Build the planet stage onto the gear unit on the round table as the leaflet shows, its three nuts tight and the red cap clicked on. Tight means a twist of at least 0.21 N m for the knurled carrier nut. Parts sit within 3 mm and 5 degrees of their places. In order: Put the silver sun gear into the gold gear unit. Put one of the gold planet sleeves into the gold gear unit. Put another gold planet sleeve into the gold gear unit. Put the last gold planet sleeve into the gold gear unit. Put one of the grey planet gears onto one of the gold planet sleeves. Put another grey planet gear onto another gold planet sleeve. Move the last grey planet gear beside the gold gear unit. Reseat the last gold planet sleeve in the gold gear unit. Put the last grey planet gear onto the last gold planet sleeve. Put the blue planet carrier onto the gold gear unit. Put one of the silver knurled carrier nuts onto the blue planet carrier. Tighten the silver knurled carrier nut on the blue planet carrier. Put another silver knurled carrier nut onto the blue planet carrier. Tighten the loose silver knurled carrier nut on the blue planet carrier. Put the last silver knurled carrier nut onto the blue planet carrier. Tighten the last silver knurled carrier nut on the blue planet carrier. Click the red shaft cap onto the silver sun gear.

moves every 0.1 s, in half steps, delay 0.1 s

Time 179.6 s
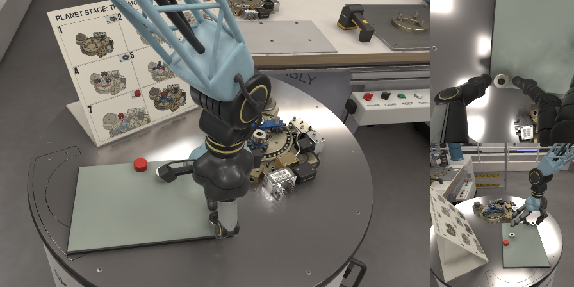C542 R507641353500600500475500597038t500468676i530625657m500530678r470624657e453483300

Rt500503500m500498500
Rt500506500m500495500
hold
Rt500505500m500495500
Rt500501500m500495500
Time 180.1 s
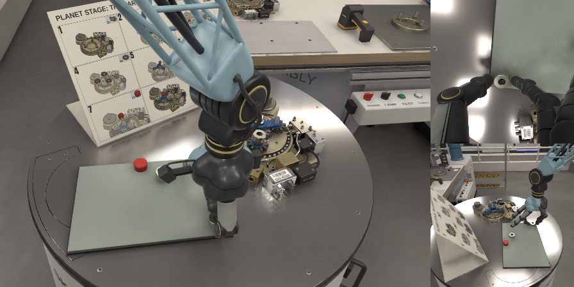C542 R507641353500600500475500597030t500472676i530625657m500526678r470624657e453483300

Rt500504499m500495499r500499501
Rt500512495i500497503m500483493r500494505
Rt500521492i500493506m500472487r500493506
R500494500i500492507m500472487r500492506
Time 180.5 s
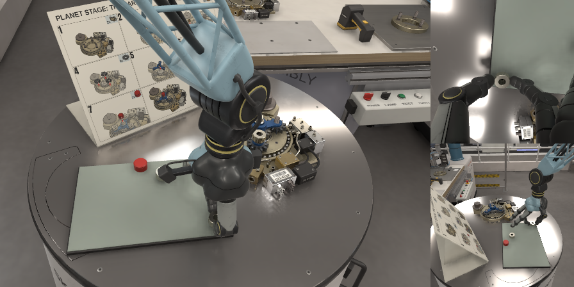C542 R507641353500600500475500597025t500474676i530624657m500523678r470623658e453483300

R500472500500498500500t500520492i500492506m500471487r500492506
R501448509500492500500i500492506r500492506
R506436534500470500500i500492506r500492505
R512440564500446500500i500492505r500492505
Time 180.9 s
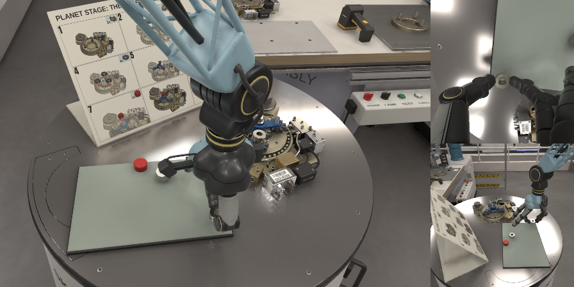C542 R507636354500600500473500596023t500476675i530614666m500522677r470613666e450481298

R517456583500432500500i500493504r500492505
R517470587500428500500i500497502r500492505
R516478585500426500500i500494503r500492505e531530525
R517484587499426498500
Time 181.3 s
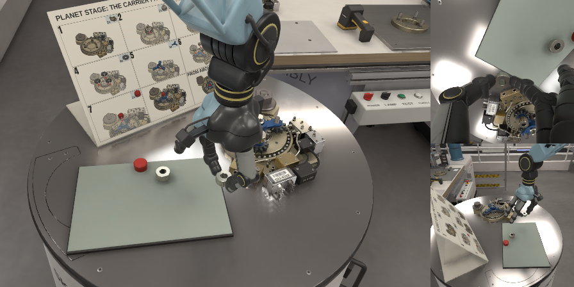C542 R510626368500600500435500576023t500476675i530606671m500522677r470603672e453483299

R516488588499428498500i500496502r500496502
R517490587500428500500i500496502r500499500
R516492585500428500500
R516496585502426499500i500496502r500499500
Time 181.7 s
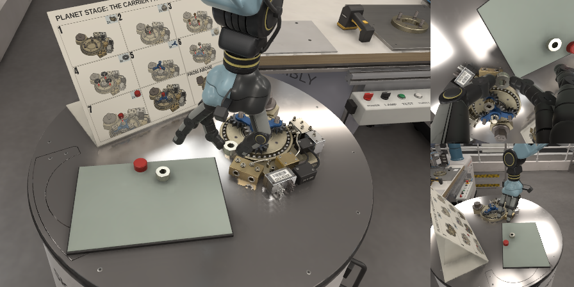C542 R513623386500600499406500533023t500476675i530601674m500522677r470597676e460491305

R514498589502426499500r500497501
R516500588502428499500
R517500587500428500500
R516502585500428500500
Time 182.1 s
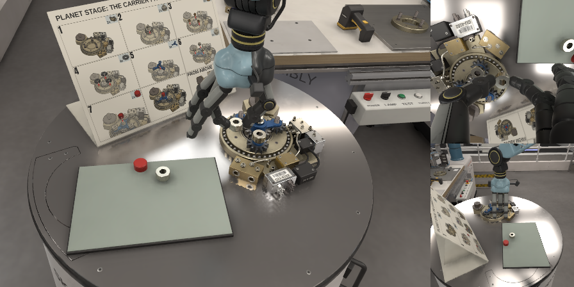C542 R517623404500600500402500481023t500476675i530597676m500522677r470595676e469502312

R516506585502428499500
R515514579502434499500
R510524558501450497500
R506528537501468497500
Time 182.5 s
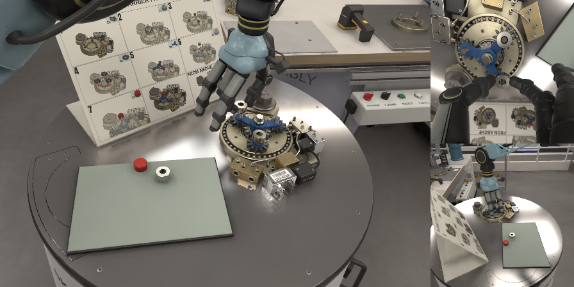C542 R520624421499600499423499436023t500476675i530597676m500522677r470595676e476516321

R503518515502486499500
hold
R502500499502500499500
hold
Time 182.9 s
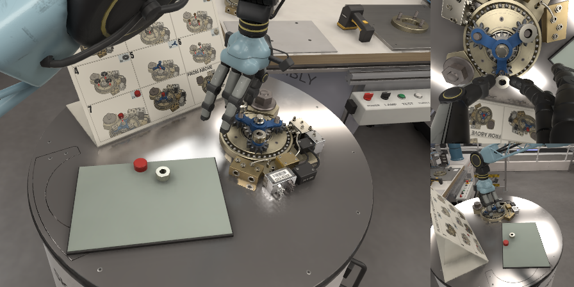C542 R521628426500600499433499425023t500476675i530597676m500522677r470595676e477522325

Rt500519493i500510494r500510495
Ri500516491r500516491
R499498498i500515491r500516491
Ri500515490r500515490
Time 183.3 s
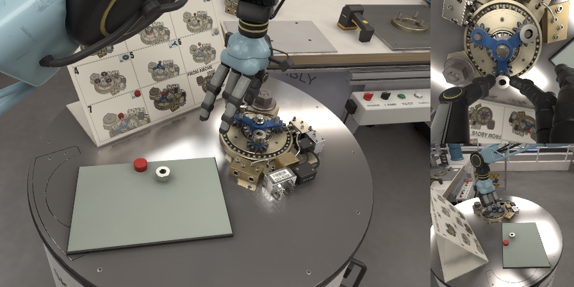C542 R521628426500600500433500425023t500476675i530605671m500522677r470603672e477522325

Ri500512491r500515489
Ri500510491r500513490
Ri500507494r500509492
Ri500505495
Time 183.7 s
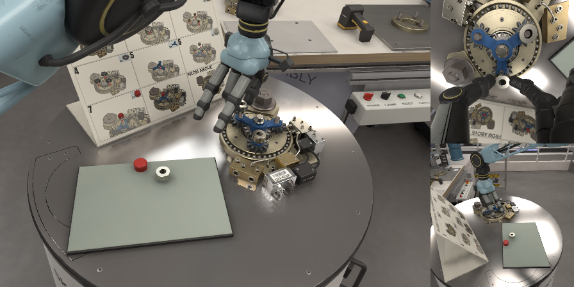C542 R521628426500600500433500425023t500476675i530621660m500522677r470622659e477522325

hold
hold
hold
R500500500
R500504500
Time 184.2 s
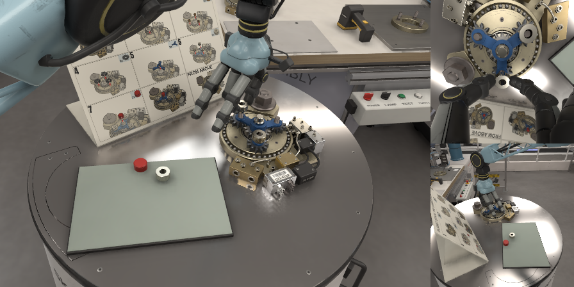C542 R521628426500600500433500425023t500476675i530626655m500522677r470626655e477522325

R500506500
R500508500
R500506500
R500506500
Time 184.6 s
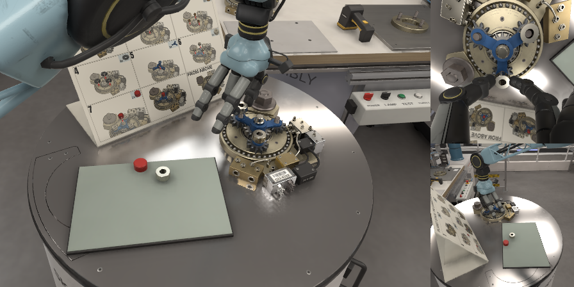C542 R521630426500600500433500425023t500476675i530626655m500522677r470626655e477522325

R499504498
R499506498
R500506500
R500508500
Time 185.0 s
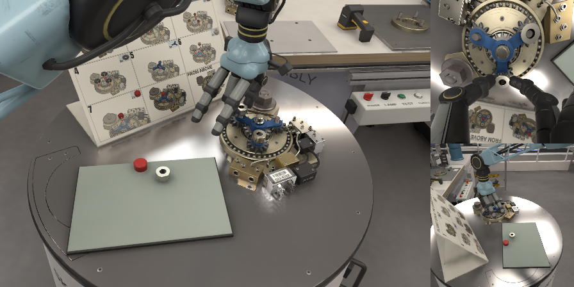C542 R521631426500600500433500425023t500476675i530626655m500522677r470626655e478523326

R498508501
R497510499
R500498500
hold
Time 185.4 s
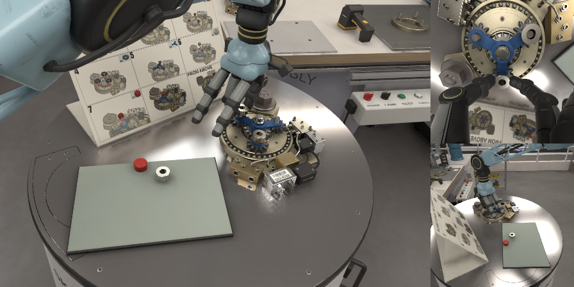C542 R521631426500600500433500425023t500476675i530626655m500522677r470626655e478523326

hold
hold
hold
hold
R497500499500516500500
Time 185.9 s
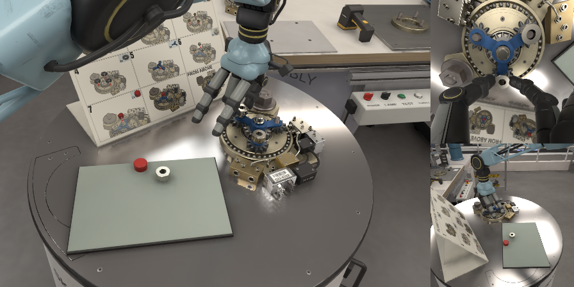C542 R521631426500600500433500425023t500476675i530626655m500522677r470626655e478523326

R497500499502536499500
R497500499502564499500
R499500498501584502500
R500500500501594502500
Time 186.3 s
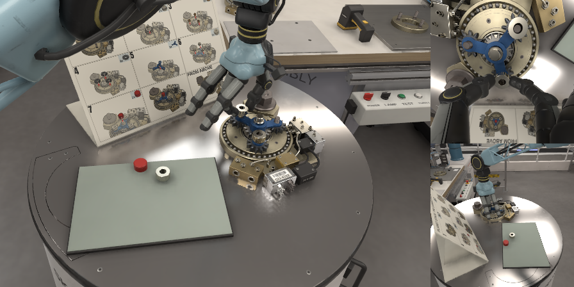C542 R521631426501600500413501450023t500476675i530626655m500522677r470626655e476521327

R500500500500596500500
R500500500500596500500
R498500501500596500500
R500500500503594501500
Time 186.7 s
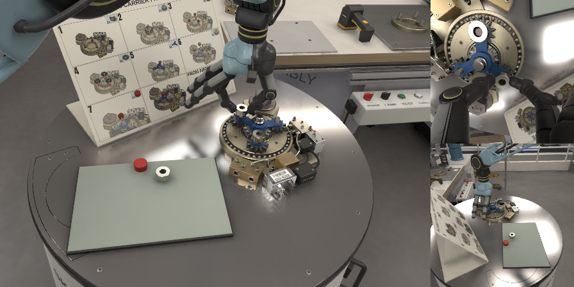C542 R521631426500600500401500516023t500476675i530626655m500522677r470626655e471519331

R500500500502594499500
R499500498500596500500
R499500498500596500500
R499500498501594502500
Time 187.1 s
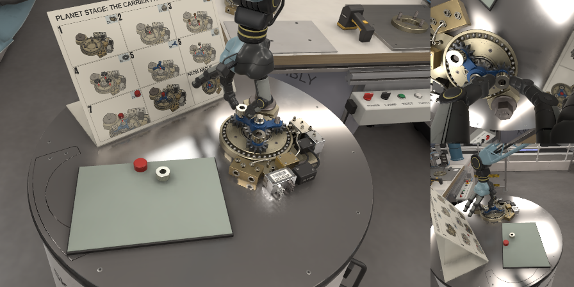C542 R521632426500600500434500575023t500476675i530626655m500522677r470626655e466516335

R499500498501594502500
R500500500500596500500
R500500500500596500500
R499500498502594499500
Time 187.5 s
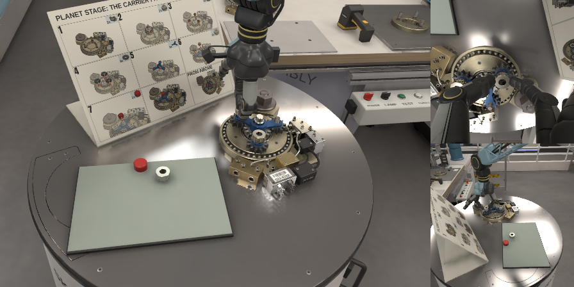C542 R521632426500600500495500600023t500476675i530626655m500522677r470626655e461514339

R501500497502594499500
R501500497500596500500
R502500499501596502500
R502500499501596502500
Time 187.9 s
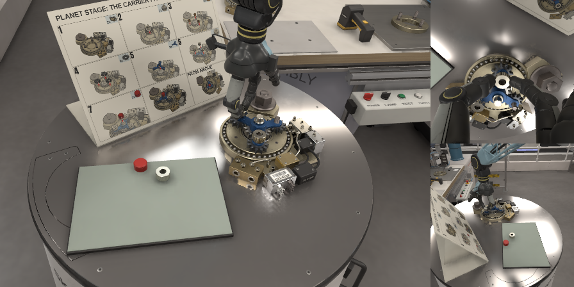C542 R521632426500600500559500580023t500476675i530626655m500522677r470626655e456513343

R501500497500594500500
R501500497500594500500
R501500497502596499500
R501500497502596499500
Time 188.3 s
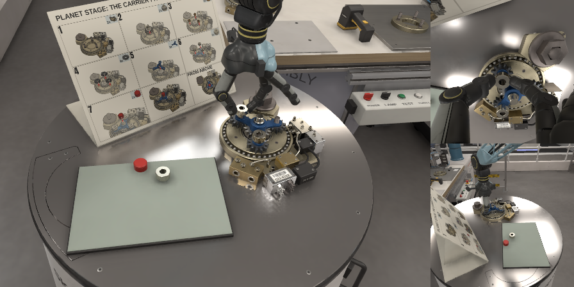C542 R521632426500600500597500525023t500476675i530626655m500522677r470626655e451513348

R501500497500594500500
R501500497501594502500
R502500499501596502500
R502500499500596500500
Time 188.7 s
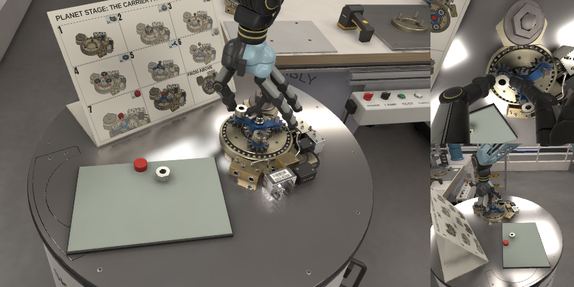C542 R521632426500600500591500459023t500476675i530626655m500522677r470626655e446514352

R501502497500594500500
R498502497501596502500
R498502497501596502500
R499500498501596502500
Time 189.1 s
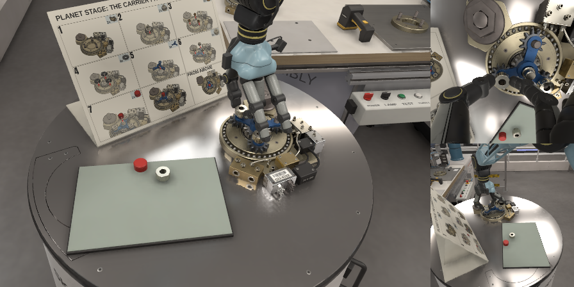C542 R521632426500600500545500411023t500476676i530626655m500522677r470626655e441515357

R500500500501594502500
R500500500501594502500e473514525
R500500500500596500500
R500500500500596500500
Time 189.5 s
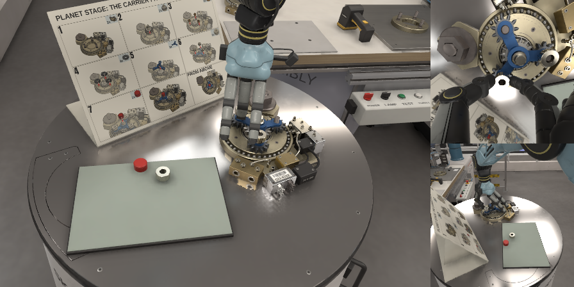C542 R521632426500600500479500402023t500476675i530626655m500522677r470626655e436518361

R500500500500580500500
R500500500500546500500
hold
hold
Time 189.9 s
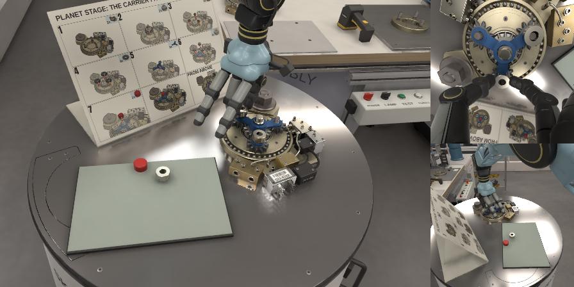C542 R522632426500600500437500422023t500476675i530626655m500522677r470626655e432520365

R499498498t500517494m500475490
R499496498500498500500t500507498m500489497
R499494498500492500500t500499500m500500501
R499492498500480500500m500501500
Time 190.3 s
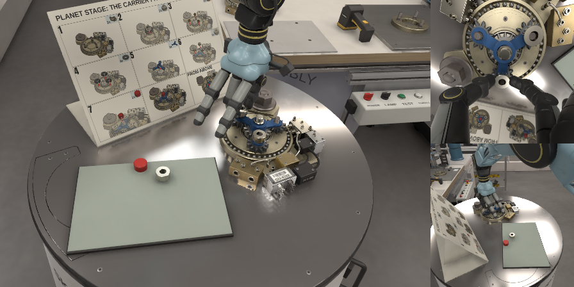C542 R521632426500600500438500422024t500475676i530626655m500523677r470626655e432520365

R499494498495450503500
R498498497489422505500t500500499m500500499
R499502498483406504500t500498499m500502499
R497500502484404501500t500497500m500502500
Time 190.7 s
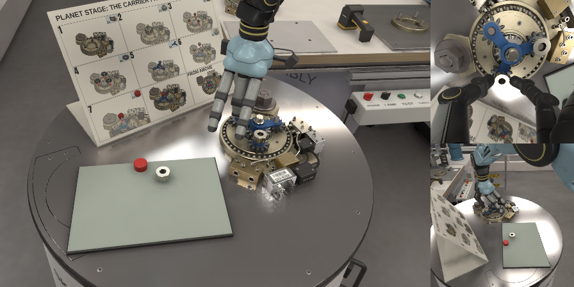C542 R521631426499600495474494404028t500473676i530626655m500524677r470626655e435520364

R498500504483404500500m500502500
R498500501483404497500
R498500501489404495500i500499501r500499501
R497498499496404498500t500499500m500502500
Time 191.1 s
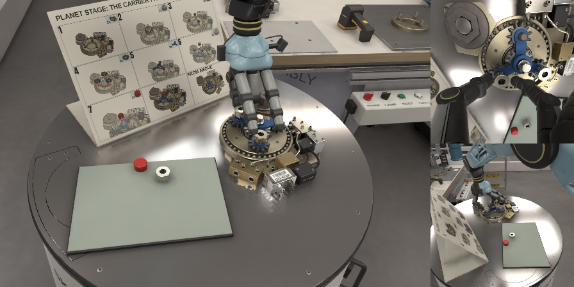C542 R521631426507599485541483410032t500471676i530626655m500526677r470626655e436522364

R498496497499404498500m500502501
R499500496501404497500i500499501
R499500498502404499500r500500501
R501498497500404500500
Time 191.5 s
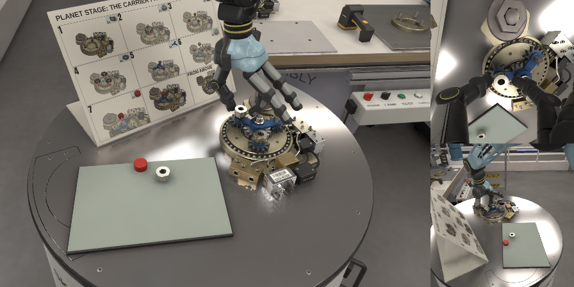C542 R521631426516598492588482457035t500470676i530625656m500528678r470625656e435514359

R501498497500406500500
R499500498502408499500
R501498497502410499500
R502498496500412500500
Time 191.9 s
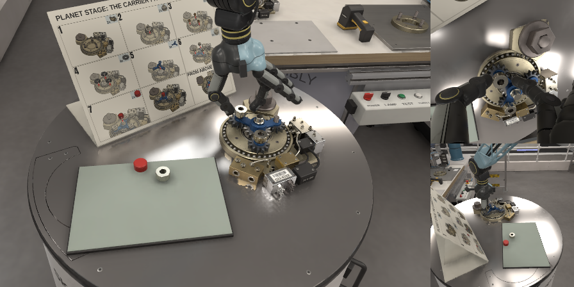C542 R521631426517598504596482521035t500470676i530625657m500528678r470625657e441506349

R502498499500412500500
R502500499500412500500
R502502496500414500500
R504504495500414500500
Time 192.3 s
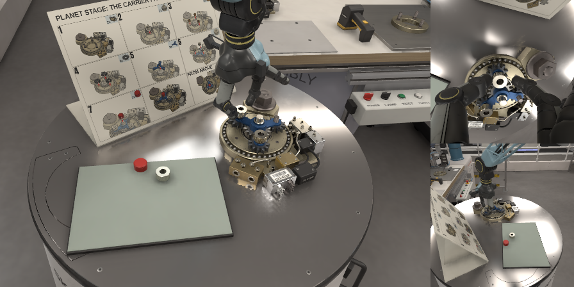C542 R521631426512598513565482574036t500469676i530625657m500528678r470625657e450504339

R503506498501426502500
R502504499501458502500
R500502500
hold
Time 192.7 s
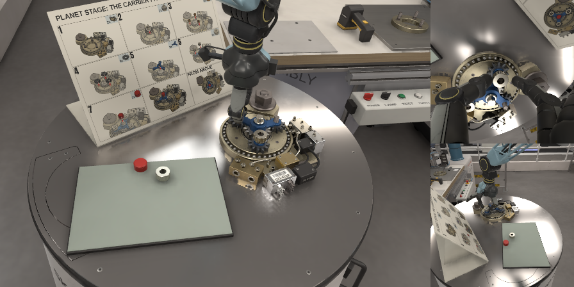C542 R521632426506598517529482594036t500469676i530625657m500528678r470625657e459505331

hold
R501500497498504501500t500500501m500497500
R498500497498508501500t500499500m500495500
R496500498500512500500m500495500
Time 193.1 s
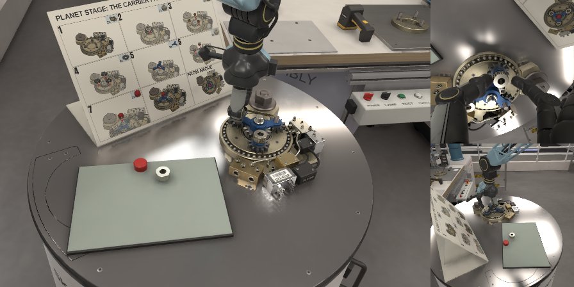C542 R521632426506599516531483594034t500469676i530625657m500527678r470625657e459506331

R499500498500520500500t500502500m500499500
R501500497500544500500t500509498i500497503m500490497r500498502
R500500500501570502500t500519494i500494505m500476490r500495504
R497500502500584500500t500526490i500493506m500464482r500492507
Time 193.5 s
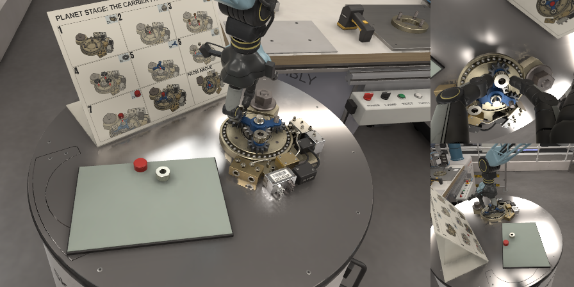C542 R521632426509599515551483584026t500473675i530623658m500522677r470624658e456505334

R497498499500588500500t500521492i500492506m500469485r500493506
R498498501500588500500t500520493i500492506m500471487r500492506
R498498501500590500500t500519493i500492506r500492506
R498498501499592498500t500518494i500492505m500472488r500493505
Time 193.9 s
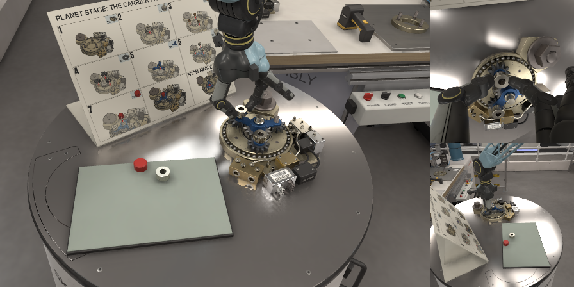C542 R521632425515599507591484538023t500475675i530614665m500521677r470614666e446505343

R498498501499592498500i500492505m500473489r500492505e449524556
R498498501499592498500t500517494i500492505m500474489
R500498500500594500500i500492505r500495503
R500498500500594500500t500516495i500492504m500475490r500495503
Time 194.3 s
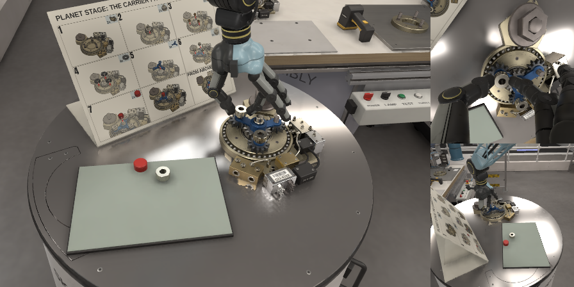C542 R521632425516599495595483475023t500475675i530604672m500521677r470606671e437509354

R502498499500596500500t500515495i500494503m500476490r500495503
R502500499499596498500t500515495i500495502m500477491
R502498499500596500500t500514495i500496502m500478491
R502498499500596500500m500479492
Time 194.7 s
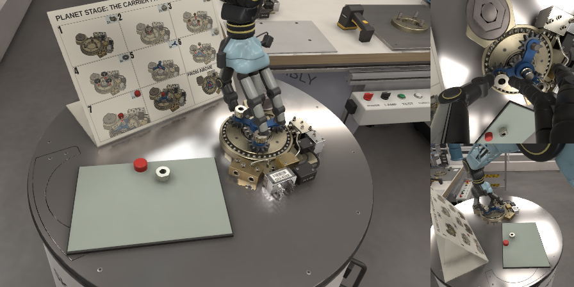C542 R521632425510599486558483420023t500474675i530597675m500521677r470601674e434518362

R502500499500596500500t500513495m500480492r500499500
R502500499500596500500
R501498497500594500500t500513496m500481493r500499500
R502498496499594503500r500497501
